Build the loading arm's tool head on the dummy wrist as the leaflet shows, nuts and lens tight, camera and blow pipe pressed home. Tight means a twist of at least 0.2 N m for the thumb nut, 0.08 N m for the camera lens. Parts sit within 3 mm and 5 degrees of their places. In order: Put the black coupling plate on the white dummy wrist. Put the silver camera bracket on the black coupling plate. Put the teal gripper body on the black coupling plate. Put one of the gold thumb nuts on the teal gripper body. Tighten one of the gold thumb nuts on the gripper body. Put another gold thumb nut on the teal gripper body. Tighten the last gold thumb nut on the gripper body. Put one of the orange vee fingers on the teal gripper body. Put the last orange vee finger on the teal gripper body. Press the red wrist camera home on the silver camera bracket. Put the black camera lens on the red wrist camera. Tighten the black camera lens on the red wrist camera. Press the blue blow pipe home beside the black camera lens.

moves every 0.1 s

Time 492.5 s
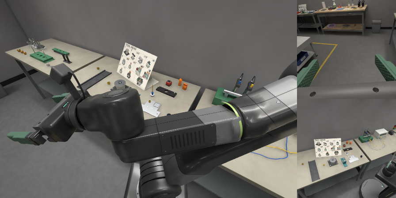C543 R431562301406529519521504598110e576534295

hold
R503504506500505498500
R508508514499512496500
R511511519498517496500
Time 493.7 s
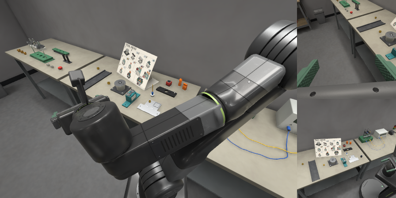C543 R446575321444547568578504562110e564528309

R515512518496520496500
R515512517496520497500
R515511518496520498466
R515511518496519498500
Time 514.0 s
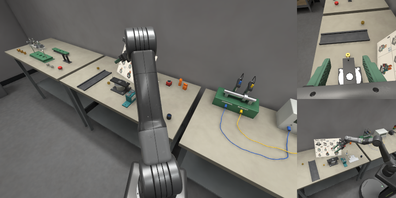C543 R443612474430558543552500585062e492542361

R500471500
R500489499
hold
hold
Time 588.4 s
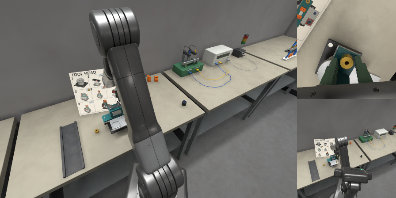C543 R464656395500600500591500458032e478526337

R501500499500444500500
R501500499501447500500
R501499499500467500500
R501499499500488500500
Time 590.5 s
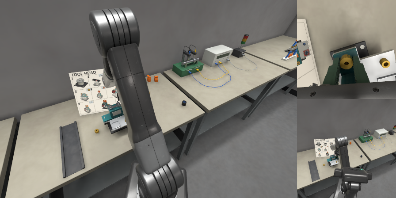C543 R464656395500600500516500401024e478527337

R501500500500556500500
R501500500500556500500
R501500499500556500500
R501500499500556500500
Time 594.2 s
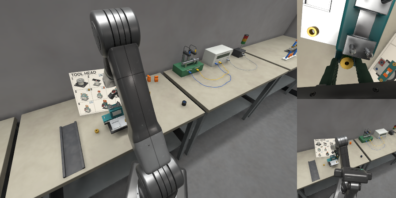C543 R465657395500600500419500559032e479526337

R500499500500444500500
R500500500500443500500
R500500499500443500500
R501499499501444500500
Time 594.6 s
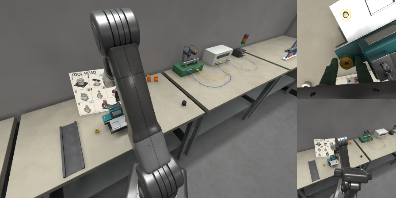C543 R464657395500600499402500479032e478527337

R501499499501444500500
R501499499500444500500
R500499499500444500500
R500499499500444500500
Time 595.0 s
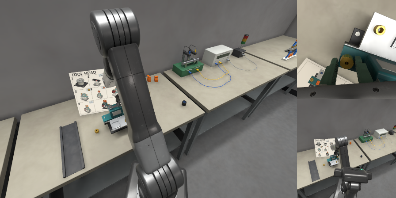C543 R464657395500600500449500414032e478527337

R500499499500444500500
R501500499501444500500
R501500499501444500500
R501499498500443500500
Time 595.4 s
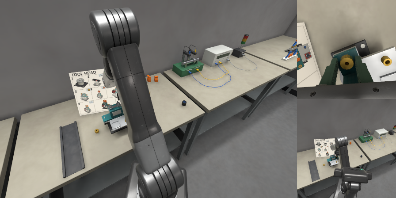C543 R464657395500600500530500404032e478527337

R500499498500443500500
R501499499500444500500
R501499499501444500500
R501499499501444500500
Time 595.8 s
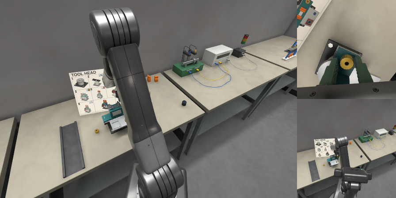C543 R464657395500600500591500458032e478527337

R501499498500444500500
R501499498500444500500
R501500499500456500500
R501499499500478500500
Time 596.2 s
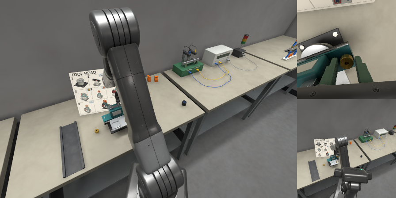C543 R464657395500600500597500526032e478527337

hold
R501499499
R501500499500500500468
hold
hold
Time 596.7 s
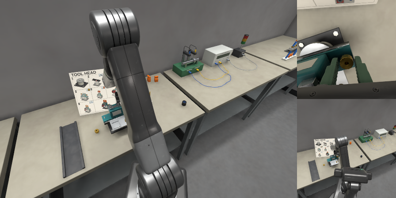C543 R464657395500600500596500528025e478527337

hold
hold
hold
R500499499501513500500
R500499499501534500500
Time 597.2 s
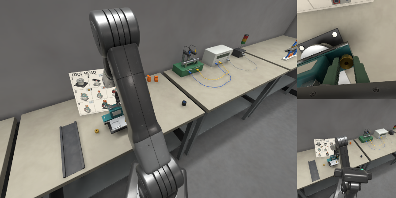C543 R464657395500600500599500514025e478527337

R500499499500548500500
R500499499500553500500
R500499499500554500500
R500499499500555500500
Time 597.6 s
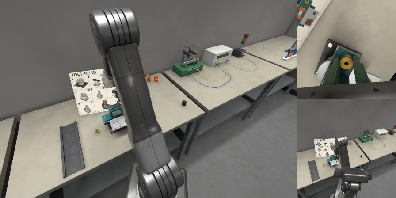C543 R464657395500600500580500440025e478527337

R500499500500555500500
R501499500500554500500
R501499500500554500500
R501499500500554500500
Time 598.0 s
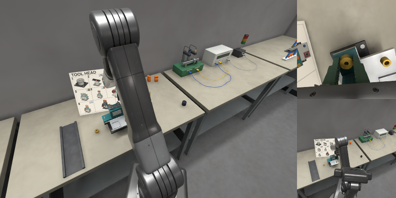C543 R464657395500600500513500401025e478527337

R501499499500554500500
R501499499500554500500
R501499499500554500500
R501499499500555500500
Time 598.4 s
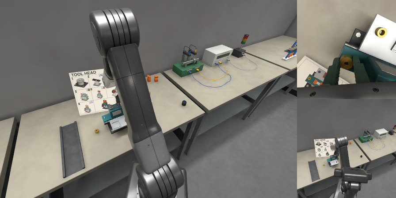C543 R464657395500600500438500422025e478527337

R501499499500555500500
R502499499500554500500
R502499499500554500500
R502499499500554500500
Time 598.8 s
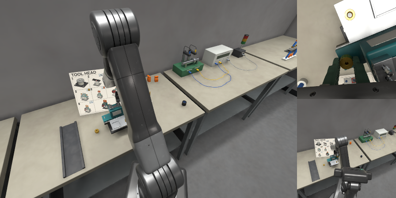C543 R464657395500600500400500491025e478527337

R501499499500554500500
R501499499500554500500
R501499498500554500500
R501499498500555500500
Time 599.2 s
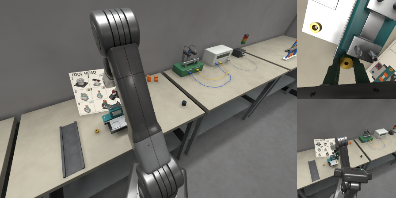C543 R464657395500600500424500565025e478527337

R501499498500555500500
R501499499500555500500
R501499499500555500500
R500499499500555500500
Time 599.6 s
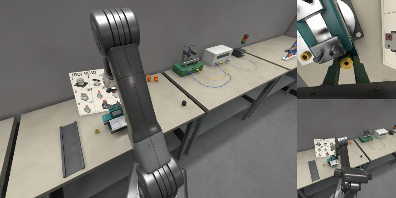C543 R465657395500600500493500600025e478527337

R500499499501555500500
R500499499501555500500
R501499499500544501500
R501499499500522501500
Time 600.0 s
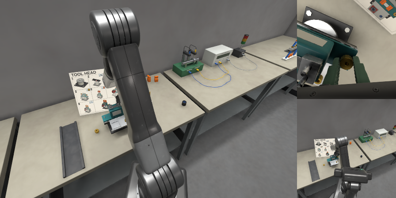C543 R464657395499600500557500582025e478527337

R501499499500506500500
hold
hold
R501499499500501500510
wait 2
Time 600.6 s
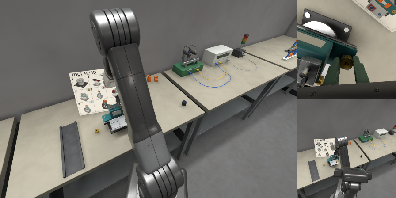C543 R464657395500600500558500581028e478527337

hold
hold
hold
R501489499
R501472499
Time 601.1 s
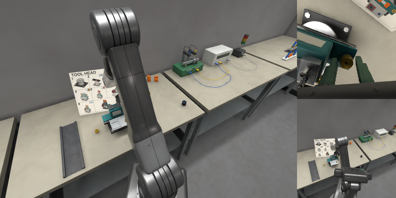C543 R465655395500600500559500581034e479526336

R501463498501496500500
R501468498500488500500
R500476499500482500500
R500480500500481500500
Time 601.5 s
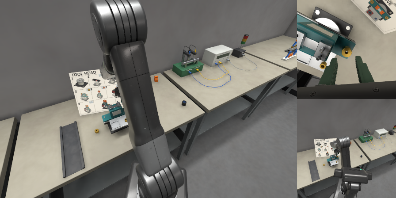C543 R464642395500600500546500589034e483521329

R500480499500481500500
R500480498500480500500
R497483496500480500513
R492487494500480500500
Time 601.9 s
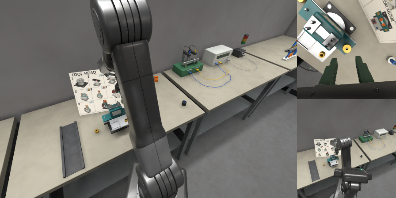C543 R464634394500600500518500598034e485518324

R487492492500480500500
R485494491500481500500
R484496490500481500500
R484497490500481500500
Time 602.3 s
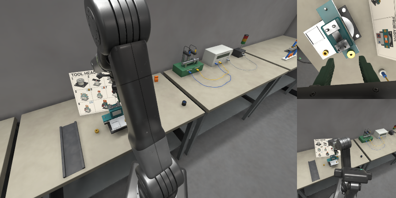C543 R457632391500600500489500599047e484517321

R484498490500480500500
R485499490500480500500
R485499490500481500500
R485499490500481500500
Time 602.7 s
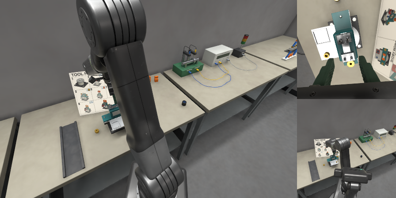C543 R450631387500600500461500592047e482517319

R484499490500480500500
R484500490500480500500
R484500490500481501500
R484499490500481501500
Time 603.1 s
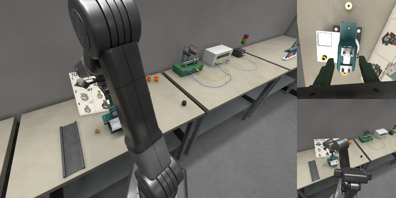C543 R443631383500600500436500576047e480517317

R485499490500480500500
R485499490500480500500
R484500491500481500500
R484500490500481500500
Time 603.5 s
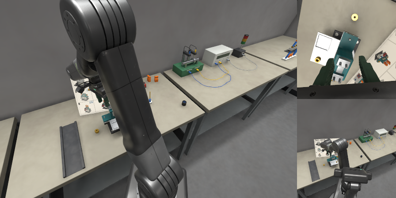C543 R436631379500600501416500555047e477518316

R485500490499480500500
R485499490499480500500
R485500490500481500500
R484502490500481501500
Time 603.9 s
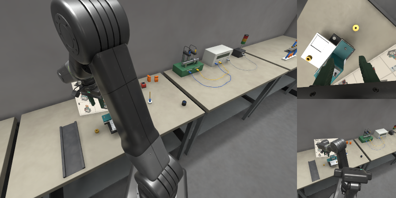C543 R429632375500600500404500528047e474518315

R485504491500481501500
R486506491500480500500
R487509492500480500500
R488511492500480500500
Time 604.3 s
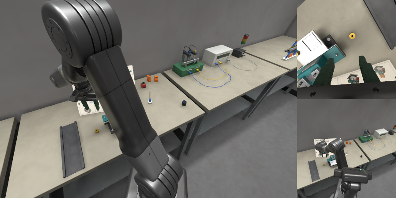C543 R423634371500600500400500499047e470520314

R490512493500481500500
R491514494500481500500
R493516496500481501500
R495517497500480501500
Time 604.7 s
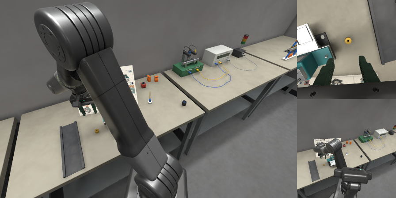C543 R418641369500600500405500470047e465522316

R498518497500480500500
R499518498500481500500
R499518499500481500500
R500518499500480500500
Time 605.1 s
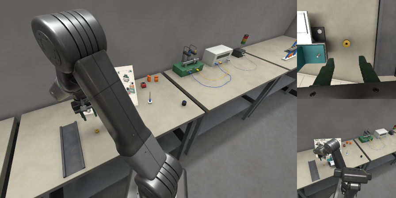C543 R417649368500600500417500444047e461525318

R501518499500480500500
R501518499500481501500
R501518500501481501500
R501519500501480500500
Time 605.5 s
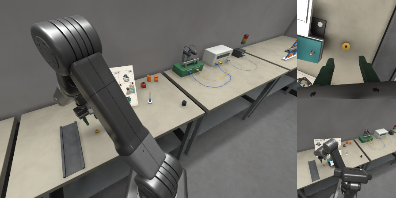C543 R417657368500600500437500422047e457528321

R501518499500480500500
R501518499500481500500
R501518500500481500500
R501519500500480500500
